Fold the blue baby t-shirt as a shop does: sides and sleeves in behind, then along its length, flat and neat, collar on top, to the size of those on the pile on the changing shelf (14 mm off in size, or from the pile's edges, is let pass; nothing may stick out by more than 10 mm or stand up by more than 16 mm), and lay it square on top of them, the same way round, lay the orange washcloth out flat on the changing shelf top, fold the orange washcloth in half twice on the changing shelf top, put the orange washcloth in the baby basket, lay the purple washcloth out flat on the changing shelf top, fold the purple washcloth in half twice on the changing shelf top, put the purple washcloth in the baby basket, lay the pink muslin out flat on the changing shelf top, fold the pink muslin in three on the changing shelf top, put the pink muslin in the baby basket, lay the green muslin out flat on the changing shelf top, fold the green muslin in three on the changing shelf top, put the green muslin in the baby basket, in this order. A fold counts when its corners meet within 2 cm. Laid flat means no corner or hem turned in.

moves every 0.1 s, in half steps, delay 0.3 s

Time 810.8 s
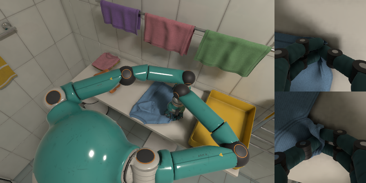C552 R548698356500600500600500491000t500492643i512507645m488507645e586648293 L564697400507593536586513451000t500505643i512496644m488493645e486635378

R495478504t500506497 L497488502t500493497m500508497
R495478504 L497488502
R494480502 L498490501500500497500
R492480503498502497500 L497490502495502491500
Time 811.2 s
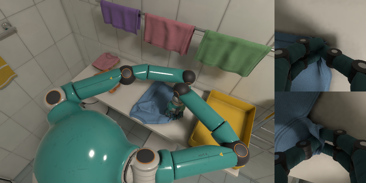C552 R548695357500600500600500491000t500492644i512507645m488507645e586646294 L564696400507593536586513451000t500505644i512496644m488493646e485634379

R492480506498504494500 L495490504492504486500
R491482507497504492500 L494492505489504483500i500504499
R492482506495504494500 L495492504488502482500
R489482506495502494500e494484525 L494492505489502483500
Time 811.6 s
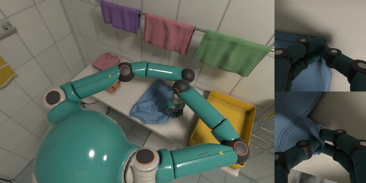C552 R547691357501600500600499491000t500492644i512507645m488507645e586645296 L564693400510593535586510450000t500504644i512496644m488493646e483631382

R489482509496502495500e493478523 L491492505489504483500m500509497
R489482509498504494500e490476526 L491492505489504483500t500493497
R489484509498504494500e492478522 L494494505490502485500
R492492503498502497500 L497500502494502492500
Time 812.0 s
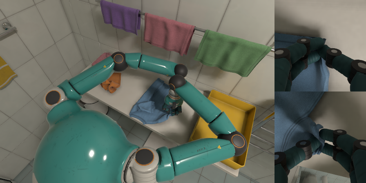C552 R544686359506600496599494488000t500492643i512507645m488507645e584641303 L562692401524594526585493448000t500504644i512497645m488493646e474625396

Lt500492496i500504498
hold
hold
Lm500509496
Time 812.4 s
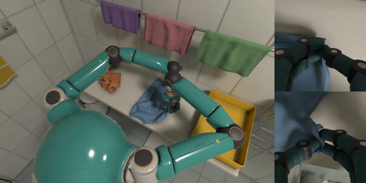C552 R542684360509599494599490486000t500492643i512507645m488507645e583638306 L561690402532593520583483447000t500505644i512497645m488493647e470624401

hold
L500500500
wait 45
R494492505503502498500 L497496502499500496500
R486484508506504495500e495478509 L494494505495500491500
R483480511506504495500e493470511 L491492507494500489500
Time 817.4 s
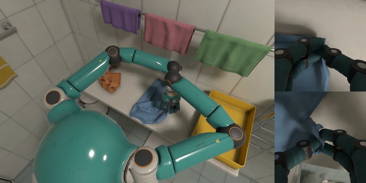C552 R543684360509599494599491486000t500492643i512507645m488507645e583638306 L562690402532593520583483447000t500504644i512497645m488493647e470624401

R482482512506506495500e491474515 L488494507493500491500
R482486512506506495500e488476520 L489496506494500492500
R480488513506506495500e486474521 L491498507494500492500
R478492515506506495500e486476521 L489500509493500491500
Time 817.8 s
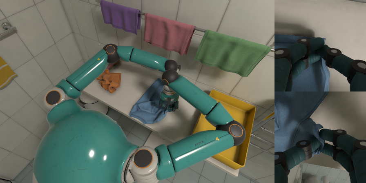C552 R540681362511599498598489484000t500492643i512507645m488507645e582635308 L560689403536591518582477448000t500504644i512497645m488493647e466623404

R477492516508506494500e486476521 L487496510494500489500
R475496517508506494500 L485502510494500492500
R474496518506506495500e484484528 L485504510494502492500
R474496518506506495500e480472523 L487502510493502491500
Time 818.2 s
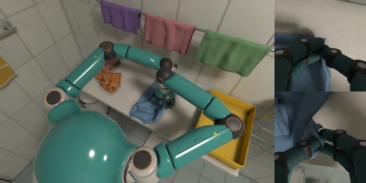C552 R536678365516599502596485478000t500492643i512507645m488507645e579628313 L558688405543589513580468450000t500504644i512497645m488493647e459622410

R474498518508506497500e482476522 L487500510493500491500
R474502516508506497500 L487504510492500493500
R475502517506506498500 L489502509495500494500
R475508517506506498500 L489506509496500495500
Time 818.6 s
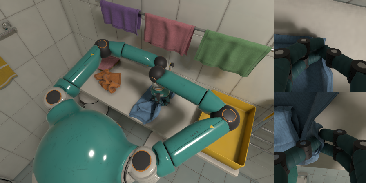C552 R531677369519598506595483473000t500492643i512507645m488507645e576625317 L556689406548587509578462450000t500504644i512497645m488493647e455623414

R477512516506504498500 L489506509496502495500
R477516516506504498500 L491506507495502494500
R478516515504504499500 L491506507495500494500
R483514511504504499500 L494504505
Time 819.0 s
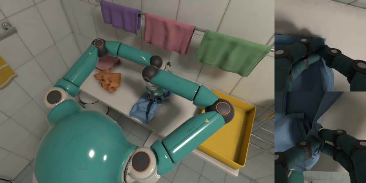C552 R525678373522597509593482468000t500492643i512507645m488507645e572624323 L553689408552585505576456452000t500504644i512497645m488493647e450625418

R488510507 L495504504498500497500
R482510507502500499500e479454506 L496504501
R482510507e455382492 L497504502499500498500
R489508506502502499500e434350481 L495502504498500497500
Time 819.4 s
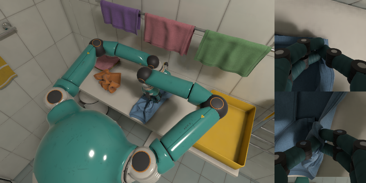C552 R521682376524596512592482465000t500492643i512507645m488507645e569625328 L551691410556583503574452453000t500504644i512497645m488494647e446626420

R491512507503506500500e419368485 L491506505495500497500
R486516511e408392497 L491502507496502495500
R484522512503504500500e407420508 L491508507496502495500
R483524511503504500500e409440511 L491510507496500495500
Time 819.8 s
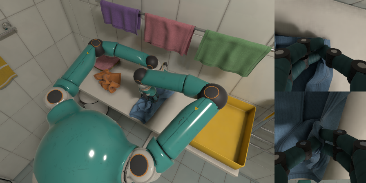C552 R518684377524596513592482464000t500492643i512507645m488507645e561606327 L551692410557582501573450454000t500504644i512497645m488494647e445627421

R483526511503504500500e410456515 L491508507496500495500
R486524508e427472515 L491508505495500497500
hold
hold
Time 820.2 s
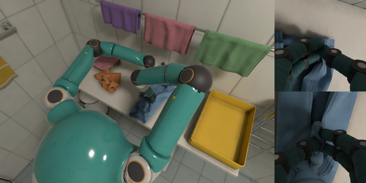C552 R515688380525596514590483461000t500492643i512507645m488507645e541587328 L549693412560580498571446455000t500504644i512497645m488494647e441629423

R500500500
hold
hold
hold
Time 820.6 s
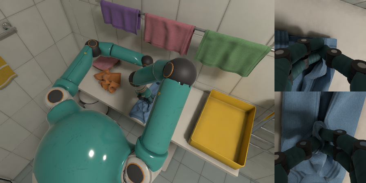C552 R513691381525596515590483460000t500492643i512507645m488507645e531583330 L548694412561579496570444456000t500504644i512497645m488494647e439630424

hold
R508486494498496501500e523500487 L505496496502500503500
R517470489497494502500e550504473 L508492494505500506500
R522466485495492504500e563510467 L511492491506500508500
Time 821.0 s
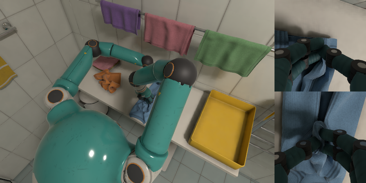C552 R513691381525596515590483460000t500492643i512507645m488507645e531584330 L548693412561579496570444456000t500504644i512497645m488494647e439630424

R522470485495492504500e563516470 L513494490506500508500
R522472485495492504500e559518471 L511492491508500507500
R522476485495492504500e556520471 L511492491508498507500
R523480484495492504500e554524472 L511494491506498508500
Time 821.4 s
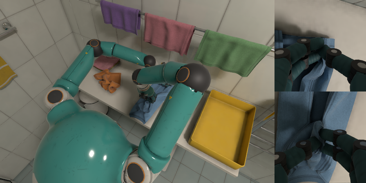C552 R516685379522597513592484464000t500492643i512507645m488507645e540584326 L549692411558582499573449454000t500504644i512497645m488494647e442629422

R526482484495492504500e550524470 L511494491506500508500
R528484483497494505500e541516468 L511494491506500508500
R526486482497494505500e534512465 L511494491506500508500
R526486482498494504500e535516467 L512494493505500506500
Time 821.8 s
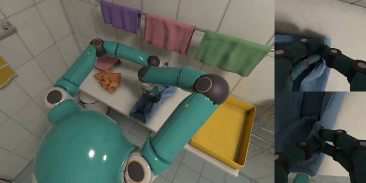C552 R521680375518598512594486470000t500492643i512507645m488506645e552589319 L552691409553585504575455452000t500504644i512497645m488494647e447626419

R526490482495494504500e539526472 L511498491505500506500
R528492483495494504500 L514494492506498508500
R528496483497494505500 L511498491506498508500
R529498482498494504500 L511498491506500508500
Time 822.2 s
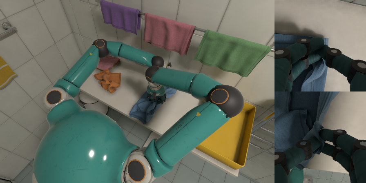C552 R527677371514599510596489476000t500492643i512507645m488506645e563594310 L554689407548587508578461450000t500504644i512497645m488494647e453624415

R528502480497494505500 L511500491506500508500
R526506482497494505500 L514500492505500506500
R528508483497494505500 L514502492505500506500
R529510482498494504500 L513504490506500508500
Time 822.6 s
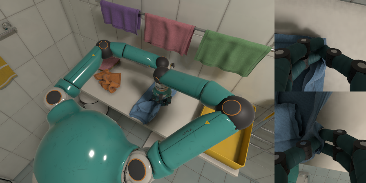C552 R533677367510599508598492480000t500492643i512507645m488506645e568597304 L556689405543590512580469449000t500504644i512497645m488494647e459623411

R528512480498494504500 L512502493506498508500
R526514482497494505500 L512502493506498508500
R523516484497494505500 L511504491506500508500
R523520487495496504500 L509504493505500506500
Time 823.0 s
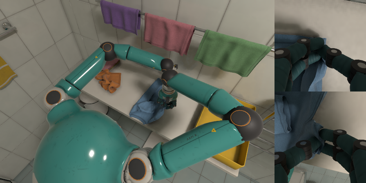C552 R538678363506600507599495484000t500492643i512507645m488506645e571600299 L559690404539591516582474448000t500504644i512497645m488494647e463623408

R522522485495496504500 L509504495504500505500
R520528487495498504500 L506506495504500505500
R518534488494498502500e506510498 L506508495504500505500
R517538489494496502500 L506508495504500505500
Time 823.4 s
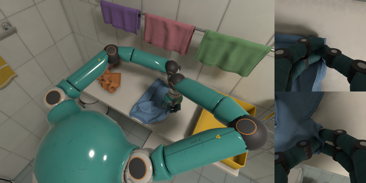C552 R544683359502600504599498489000t500492643i512507645m488506645e575605293 L561691402533592520583481448000t500504644i512497645m488494647e468624402

R515536490497496502500 L505508496502500506500
R511524494 L503506498
hold
hold
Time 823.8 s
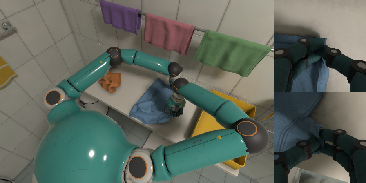C552 R547691357500600501600500491000t500492643i512507645m488506645e577608293 L562692401530593522584486447000t500504644i512497645m488494647e471625399

hold
R500500500
R500500500498500501500
hold
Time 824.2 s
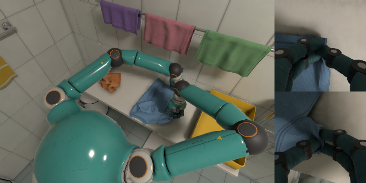C552 R548692356500600501600500491000t500492643i512507645m488506645e577608293 L562693401529593522584486447000t500504644i512497645m488494647e472625399

hold
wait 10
R491492507502500496500 L495496504498500494500
R482482512502500493500 L492494506494500489500
R475480517504500492500 L489492509493500488500
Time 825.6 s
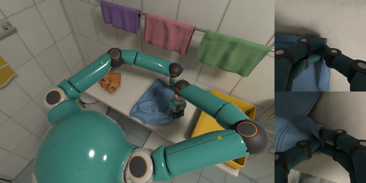C552 R548692356500600500600500491000t500492643i512507645m488506645e577609293 L562693401529593522584486447000t500504644i512497645m488494647e472625399

R475484517504500492500 L489494509491500489500
R475488517505500493500 L488496507493500491500e474492526
R474490516503500495500 L488496507493500491500e475492523
R474492516503498495500 L488496507493502491500e475494520
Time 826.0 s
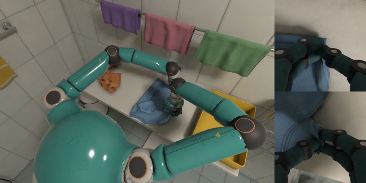C552 R545689359504600502600497491000t500492643i512507645m488506645e576606296 L561692402535592519583479448000t500504644i512497645m488494647e468624403

R474492518503498495500 L487500510494502492500e473502524
R474494518503500495500 L487500510494500492500e473502521
R475494520503500495500 L487498510493500491500
R477500516503500495500 L488500507492500493500
